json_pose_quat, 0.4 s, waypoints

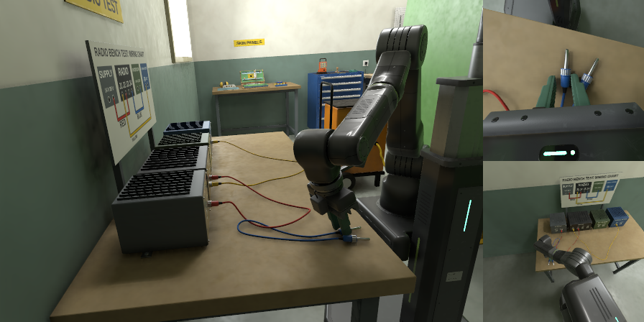R -263 366 19, 11 -33 -94, -95 -31 0, 23. Base. Camera -857 632 414, 94 -6 -33, -9 -99 -6
{"arm": {"position": [-0.263, 0.366, 0.019], "rotation": [0.103, 0.796, -0.579, 0.141], "gripper": 0.023}, "base": [0.000, 0.000, 0.000]}

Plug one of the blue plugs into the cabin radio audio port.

{"arm": {"position": [-0.263, 0.366, 0.016]}}
